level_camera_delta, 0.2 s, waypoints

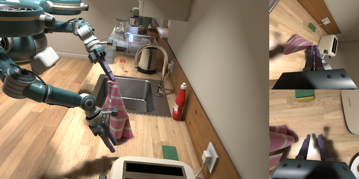R -20 595 650, 50 87 0, -17 10 -98, 27. L -56 363 810, 59 68 -44, 34 -70 -63, 2. Camera 1576, 5 45 89, 99 -11 0

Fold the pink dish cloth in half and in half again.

R507503508494492497500 L495505506511508497502
